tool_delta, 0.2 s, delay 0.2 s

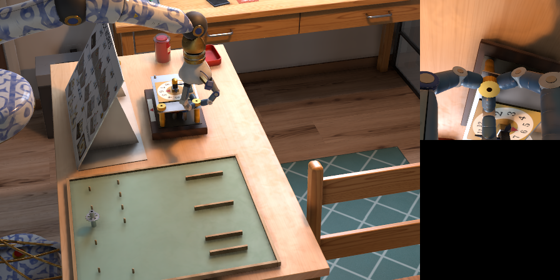R -57 1098 1656, 0 100 0, -100 0 7, 18, tips 0 -18 132, 14 9 132, -14 6 132. Base. Camera 1183, -1 59 80, 100 2 0

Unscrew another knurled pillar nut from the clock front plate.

R502501499500500528502t500499500i501501500m499500500 B500500500
